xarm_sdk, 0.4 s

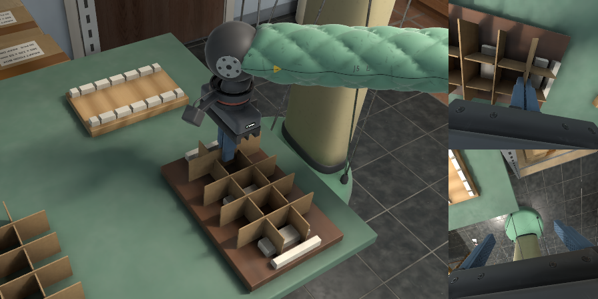R 420 -82 239, 0 0 -100, 0 -100 0, 110. L 535 441 71, 0 0 -100, 6 -100 0, 1. Camera 887 974 696, -39 -60 -70, -87 50 6
right.set_servo_cartesian([419.8, -81.5, 239.1, 179.9, 0.1, 0.0])
right.set_gripper_position(850)
left.set_servo_cartesian([534.8, 440.6, 70.5, 180.0, 0.1, 3.5])
left.set_gripper_position(9)

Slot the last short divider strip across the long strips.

left.set_servo_cartesian([535.1, 440.8, 59.4, 180.0, 0.1, 3.5])
left.set_gripper_position(1)
